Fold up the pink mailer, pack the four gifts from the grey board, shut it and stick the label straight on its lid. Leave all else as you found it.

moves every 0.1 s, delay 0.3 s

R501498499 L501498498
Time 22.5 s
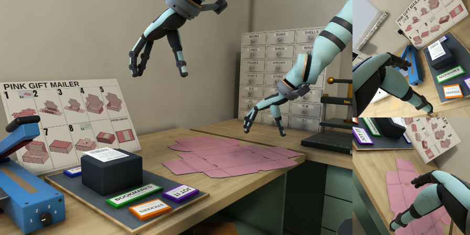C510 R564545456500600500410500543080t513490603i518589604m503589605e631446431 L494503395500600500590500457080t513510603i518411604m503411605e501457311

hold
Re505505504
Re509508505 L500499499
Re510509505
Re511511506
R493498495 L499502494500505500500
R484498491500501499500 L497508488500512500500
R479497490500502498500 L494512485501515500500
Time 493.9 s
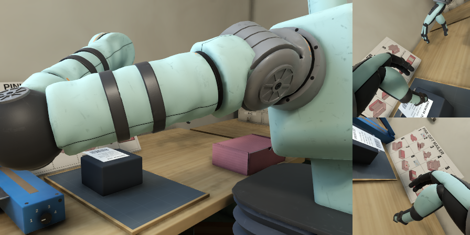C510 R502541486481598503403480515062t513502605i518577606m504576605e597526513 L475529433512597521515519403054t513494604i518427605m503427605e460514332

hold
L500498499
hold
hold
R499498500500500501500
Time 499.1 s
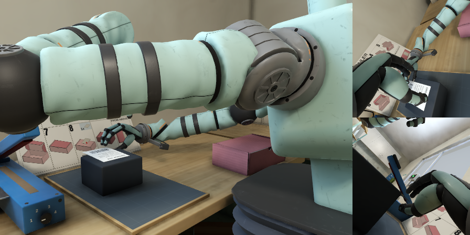C510 R453558456439553441461415463025t513520605i518558605m504558606e555533480 L474526427508599510510509401054t513494604i518427605m503427605e459506331

hold
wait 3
R503497500
hold
hold
hold
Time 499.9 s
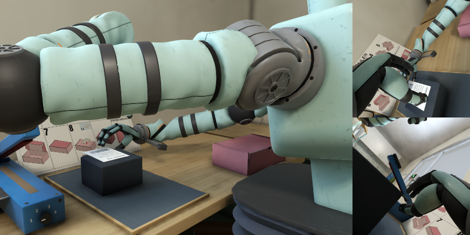C510 R452558455439553441461415463025t513520605i518558605m504558606e555533479 L474526427508599510510509401054t513494604i518427605m503427605e459506331

R502497497t500506500i500495500m500494500
R501496496
R502496497t500506500i500495500m500494500
Rt500505500i500495500m500494500
Rt500505500i500495500m500494500
R502498500t500505500i500495500m500494500
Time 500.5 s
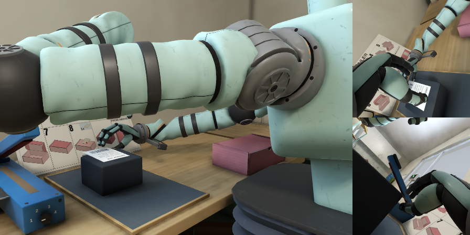C510 R452557454439553441461415463016t513525605i518554605m504553606e555533480 L474526427508599510510509401054t513494604i518427605m503427605e459506331

Rt500505500i500495500m500494500
Rt500506500i500495500m500495500
Rt500506500i500494500
Rt500504498i500498499m500498498
Rt501509496i499495497m500495497
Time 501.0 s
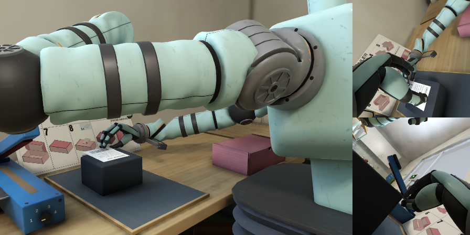C510 R452557454439553441461415463002t513531605i518547606m504545606e555533480 L474526427508599510510509401054t513494604i518427605m503427605e459506331

Rt502514493i499491494m500493495
Rt502515493i499491494m500493496
Ri500490495m500492496
Rt501513495
hold
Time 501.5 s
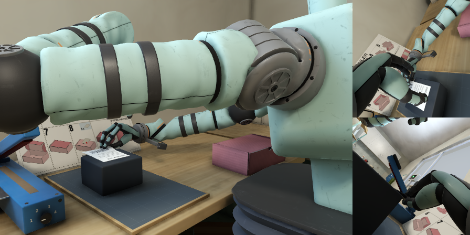C510 R452557454439553441461415463000t513535604i517544605m503544605e555533480 L474526427508599510510509401054t513494604i518427605m503427605e459506331

hold
hold
hold
R503497500
R503495500499500501500
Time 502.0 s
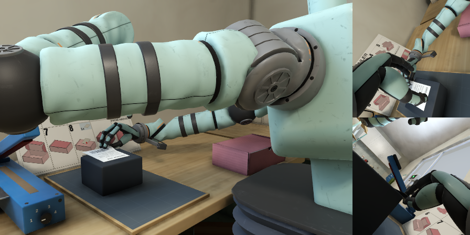C510 R452557454439553441461415463000t513535604i519544605m502544605e555533480 L474526427508599510510509401054t513494604i518427605m503427605e459506331

R503493500
R504491500499500501500
R504491500499500502500
R504493499
R504493499499500501500
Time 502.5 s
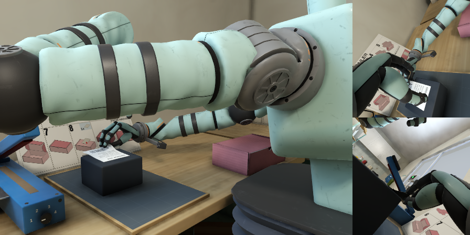C510 R452555454439552441462415464000t513535604i519543604m502543605e556533481 L474526427508599510510509401054t513494604i518427605m503427605e459506331

R504492499498500501500
R504492498498500502500
R503493498498500502500
R503492498
R503492498499500502500t502514494i498491496
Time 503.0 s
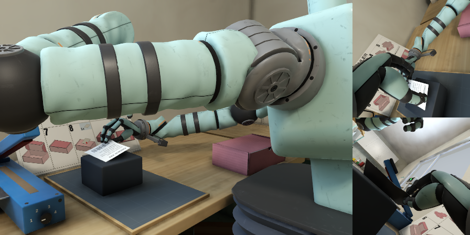C510 R453552453437549440464413466000t513535604i519543604m502543605e557534482 L474526427508599510510509401054t513494604i518427605m503427605e459506331

R503493499499500502500
R503493498498500502500
R503493498
R503493498499500501500
R503493498498500502500
